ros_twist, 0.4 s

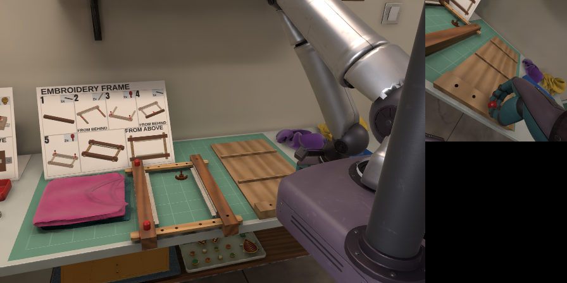R 368 -90 52, 0 0 -100, 99 -11 0, 9, tips 15 33 124, 24 59 126, 6 55 125, -10 42 56, -22 42 51. Base. Camera -244 442 538, 85 -35 -40, -37 -93 2

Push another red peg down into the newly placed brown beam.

twist: {linear: {x: 0.000, y: 0.001, z: 0.033}, angular: {x: 0.00, y: 0.00, z: 0.00}}
gripper: {position: 0.000}
thumb: {thumb_x: 0.000, thumb_y: 0.000, thumb_z: 0.000}
index: {index_x: 0.000, index_y: 0.000, index_z: 0.000}
middle: {middle_x: 0.000, middle_y: 0.000, middle_z: 0.000}
ring: {ring_x: 0.000, ring_y: 0.000, ring_z: 0.000}
little: {little_x: 0.000, little_y: 0.000, little_z: 0.000}
cmd_vel: {linear: {x: 0.000, y: 0.000}, angular: {z: 0.000}}
